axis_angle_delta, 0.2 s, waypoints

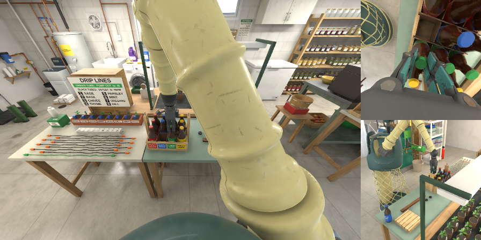R 679 -243 992, 0 -1 -100, 88 -47 1, 26. Base. Camera 128 -38 1515, 70 -34 -62, -44 -90 0

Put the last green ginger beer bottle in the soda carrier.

position: -0.1 0.0 0.2; rotation: -0.13 0.72 -0.69 0.2; gripper: 0.0
base: 0.0 0.0 0.0
